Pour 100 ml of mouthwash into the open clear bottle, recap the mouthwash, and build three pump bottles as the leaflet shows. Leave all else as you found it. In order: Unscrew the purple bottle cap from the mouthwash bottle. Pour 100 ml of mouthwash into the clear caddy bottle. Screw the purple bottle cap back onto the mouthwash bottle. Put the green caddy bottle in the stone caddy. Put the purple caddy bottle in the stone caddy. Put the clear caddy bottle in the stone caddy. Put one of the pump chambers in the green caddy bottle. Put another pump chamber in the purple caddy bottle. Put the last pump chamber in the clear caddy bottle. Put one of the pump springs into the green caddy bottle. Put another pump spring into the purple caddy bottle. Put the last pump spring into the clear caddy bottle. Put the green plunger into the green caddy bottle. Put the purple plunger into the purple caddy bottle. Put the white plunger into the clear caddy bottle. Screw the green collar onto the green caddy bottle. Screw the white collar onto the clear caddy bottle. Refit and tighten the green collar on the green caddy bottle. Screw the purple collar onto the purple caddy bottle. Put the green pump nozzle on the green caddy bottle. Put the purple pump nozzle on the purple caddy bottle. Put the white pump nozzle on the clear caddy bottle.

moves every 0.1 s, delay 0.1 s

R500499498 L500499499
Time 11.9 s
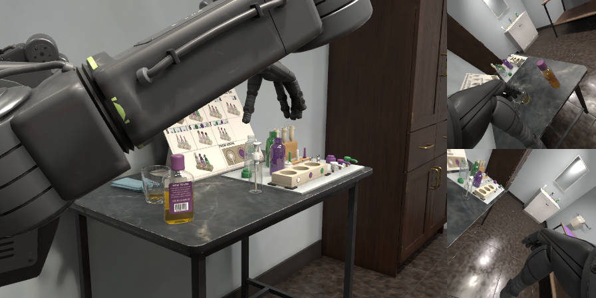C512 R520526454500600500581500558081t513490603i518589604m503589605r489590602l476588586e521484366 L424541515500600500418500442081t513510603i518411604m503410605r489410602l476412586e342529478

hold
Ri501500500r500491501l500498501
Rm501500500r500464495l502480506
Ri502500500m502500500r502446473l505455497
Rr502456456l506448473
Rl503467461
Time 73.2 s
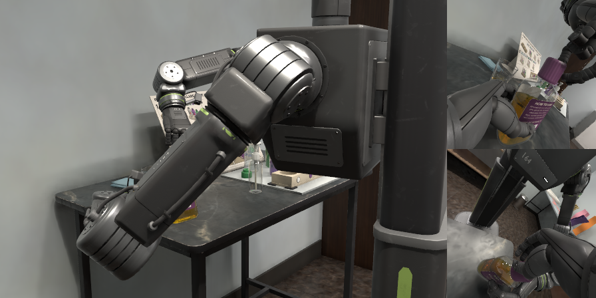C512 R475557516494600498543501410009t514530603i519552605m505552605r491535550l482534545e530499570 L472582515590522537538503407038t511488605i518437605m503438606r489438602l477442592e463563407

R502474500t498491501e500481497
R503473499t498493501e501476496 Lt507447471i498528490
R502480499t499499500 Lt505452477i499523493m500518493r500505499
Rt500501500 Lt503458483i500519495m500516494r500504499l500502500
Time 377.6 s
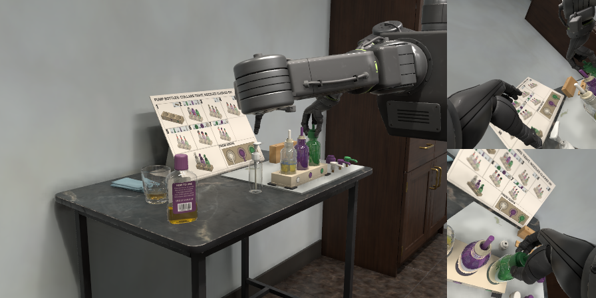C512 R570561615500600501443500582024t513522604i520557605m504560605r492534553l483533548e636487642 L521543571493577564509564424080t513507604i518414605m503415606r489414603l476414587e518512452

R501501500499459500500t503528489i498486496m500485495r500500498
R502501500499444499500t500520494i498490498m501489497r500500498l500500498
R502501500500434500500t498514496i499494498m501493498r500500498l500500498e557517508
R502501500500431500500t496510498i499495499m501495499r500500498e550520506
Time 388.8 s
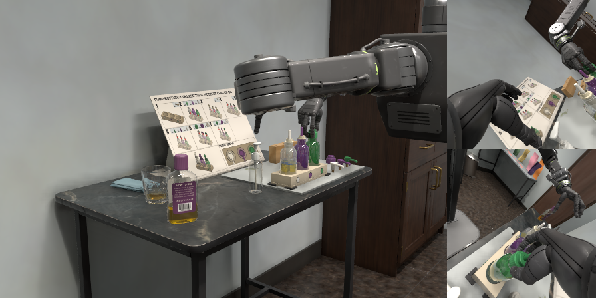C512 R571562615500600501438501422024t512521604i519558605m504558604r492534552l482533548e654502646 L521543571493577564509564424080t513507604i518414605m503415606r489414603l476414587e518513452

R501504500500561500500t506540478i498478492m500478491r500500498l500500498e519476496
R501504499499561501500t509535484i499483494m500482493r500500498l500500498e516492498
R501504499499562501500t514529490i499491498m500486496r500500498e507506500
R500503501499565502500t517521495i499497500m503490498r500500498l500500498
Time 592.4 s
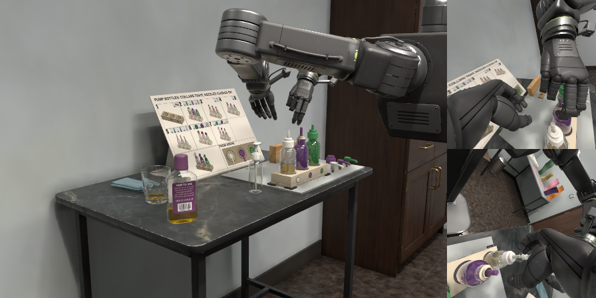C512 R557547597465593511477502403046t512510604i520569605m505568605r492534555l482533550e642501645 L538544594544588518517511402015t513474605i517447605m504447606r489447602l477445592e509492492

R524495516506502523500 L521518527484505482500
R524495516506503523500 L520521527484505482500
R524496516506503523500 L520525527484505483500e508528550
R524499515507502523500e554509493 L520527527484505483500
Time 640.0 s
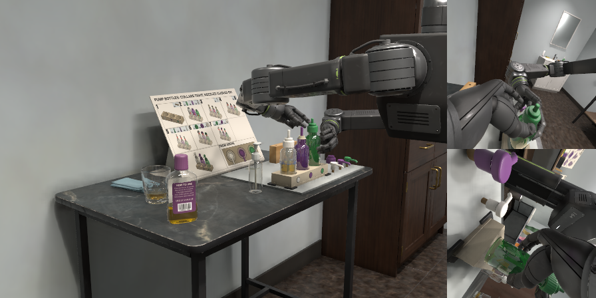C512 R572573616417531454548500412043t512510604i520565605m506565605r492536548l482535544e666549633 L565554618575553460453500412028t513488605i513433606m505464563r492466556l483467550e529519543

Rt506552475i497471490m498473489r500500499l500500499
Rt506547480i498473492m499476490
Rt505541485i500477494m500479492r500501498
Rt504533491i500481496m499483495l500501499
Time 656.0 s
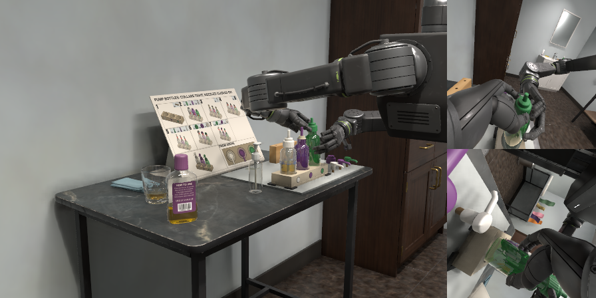C512 R572573615406532490510499401044t512507604i520564605m506564605r491536547l481535543e682549628 L568557615575553460453499412010t511470602i512432603m505463553r491464547l482465542e527523539

hold
Rt501523497i499492499m500495499r500499501l501499501
Rt502536491i499485496m499488496
Rt505549482i498478493m499481493
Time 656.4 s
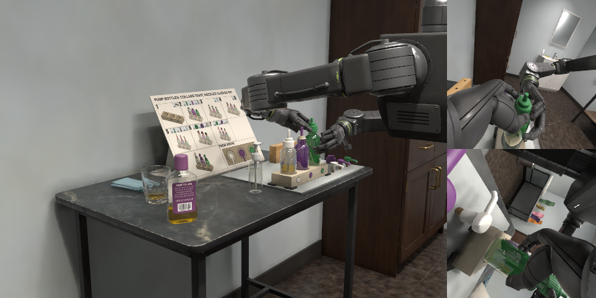C512 R572573615406532490510499401044t512507604i520563606m506563605r492536548l482534543e682549628 L568557615575553460453499412010t511470602i512432603m505463553r491464547l482465542e527523539

Ri498479494 Lt507466478i511558464
Rt504545485m499483495r500501499l500501500
Rt503541487i498482495m499485495l500501499
Rt502533492i499486497m500489497
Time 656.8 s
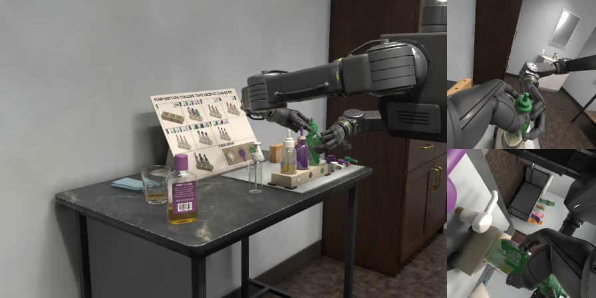C512 R572573615406532490510499401043t512508605i520563605m505563605r492536547l482535543e682549628 L569558615575553460453499412010t512470602i512432603m505463553r491464547l482465542e527523539

Rt501525496i499490499m500493499
Rt500519498i499493499m500496499
Rt500515498i499495499m500498499
Rt500512499m500498499
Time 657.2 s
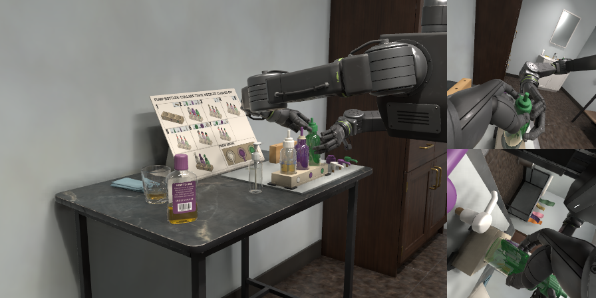C512 R572573615406532490510499401044t512507605i519564606m506564605r492536547l482535543e682549628 L569558615575553460453500412010t513470602i512432603m505463553r491464547l482465542e527523539

Rt500514499l500500501
Rt501524497i500491499m500494499r500499501
Rt503541488i499483496m499486496r500499502l500499502
Rt506555474i498474491m499477491
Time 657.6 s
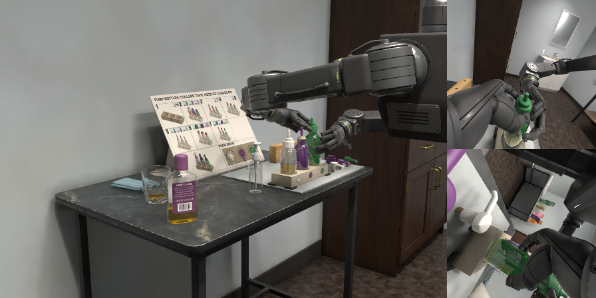C512 R572573615406532490510499401043t512507605i520563605m506563605r492536548l482535544e682549628 L569558615575553460453500412010t513470602i512432603m505463553r491464547l482465542e527523539

Rt507556472i497472490m499476490r499500500l501500500
Rt506552477i497474492m499478492r500501499
Rt504547483i498478494m499481494l500501498
Rt503539488i499482496m499486496r500501498
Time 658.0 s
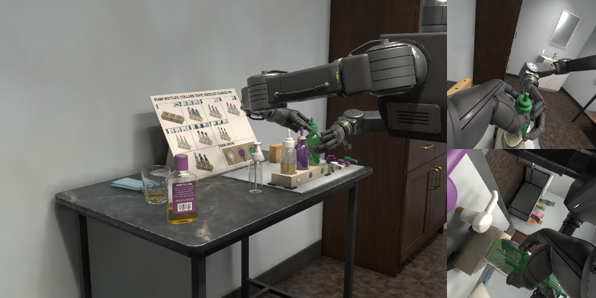C512 R572573615406532490510499401042t512508605i520563605m506563605r492536548l482535544e682549628 L569558615575553460453500412010t513470602i512432603m505463553r491464547l482465542e527523539

Rt502531493i499486497m500489497
Rt501522496i499491498m500494498
Rt500516498i499494499m500497499
Rt500512499i499495500m500498500
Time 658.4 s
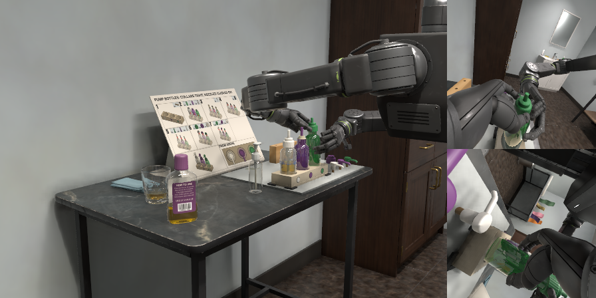C512 R572573615406532490510499401044t512507604i520564605m506564605r491537546l481535542e682549628 L569558615575553460453500412010t513470602i512432603m505463553r491464547l482465542e527523539

Rt500506500i500498500m500499500 L500499499500500500500
Rt500501500i501500500m500499500 L499499498
Rt501500500i500501500m500501500
Rt501500500i500502500m500502500
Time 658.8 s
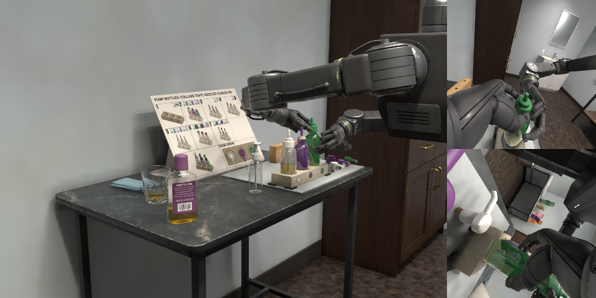C512 R572573615406532490510499401047t512505604i520564606m506564605r491537546l481535542e682549628 L568558615574553459453499412010t513470602i512432603m505463553r491464547l482465542e527523539

R501499499500497500500t500499500i500503500m500503500 L501500497501500501500
R502500501500493501500t500497500i500505500m500505500 L502500496502500501500e498505495
R503501502500488501500t500495500i500509500m500509500r500500501l500499501 L502500495504500502500e497508495
R504501503501485501500t500493500i500513500m500513500r500498505l501498504 L502501495505500502500e496506493
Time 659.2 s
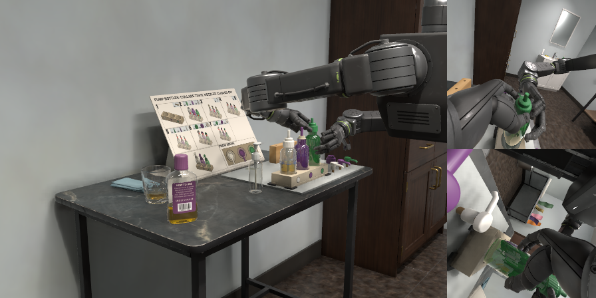C512 R573574615406532484516499401056t512502604i520570606m506570605r491537547l481535543e680550629 L569558614574555460453500412010t513470602i512432603m505463553r491464547l482465542e527524538

R504501503501485501500i500511500m499511500r500497505l501497504 L503501495t504466478i511558463
R504501503500487501500t500498500r500499504l501499505 L503501496503500501500
R503500502500491501500r500500502
Rt500501500r500500502
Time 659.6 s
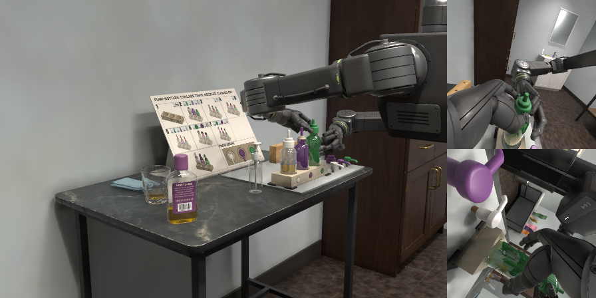C512 R574574616409531470531500405071t512497604i520581606m505580605r492535552l482533548e675551630 L569558613573557462453503412010t512470602i512432603m505463553r491464547l482465542e525524536

Rl500500502 L501499498501500500500
Rr500500502
hold
Rr500500502 L500499499
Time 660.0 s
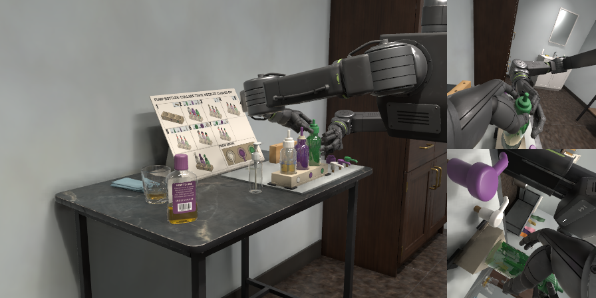C512 R574574616410530469533500405070t512498604i520581606m505581605r492534554l482533550e675551630 L570558613573557463453503412010t512470602i512432603m505463553r491464547l482465542e525524536

hold
hold
Rt500499500i499501500m500501500
Rt500497500i499504500m500503500r500497510l501499503
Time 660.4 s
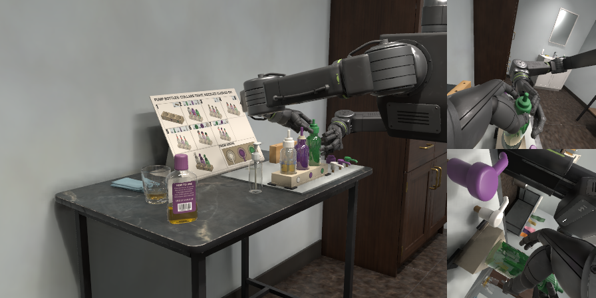C512 R574574616410530469533500405071t512498604i520581606m505581605r492534555l482533550e675551630 L569558613573557463453503412010t512470602i512432603m505463553r491464547l482465542e525524536

Rt500494499i498506499m499506500r499509534l501500521
Rt500493499i498506499m498508500r496533545l498520539
Rr497552538l493549534
Ri499502499r497550521l494550516 Lt508464478i512556465
